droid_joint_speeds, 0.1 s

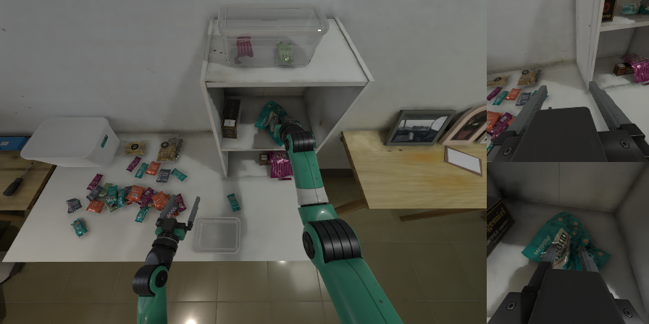R joints -6 56 44 -4 -44 4, 702 -140 336, 82 4 -58, 5 -100 0, 42. L joints 10 -15 119 23 -39 -23, 411 212 249, 92 -8 -37, -9 -100 0, 80. Torso joints 371. Base. Head 0 63. Camera 263 0 838, 46 0 -89, 0 -100 0

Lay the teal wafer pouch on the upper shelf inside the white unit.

[-0.01, -0.44, 0.95, -0.01, -0.16, -0.01, 0.48, 0.00, 0.00, 0.00, 0.00, 0.00, 0.00, 0.00, 0.000, 0.000, 0.000, 0.00, 0.00, 0.00]
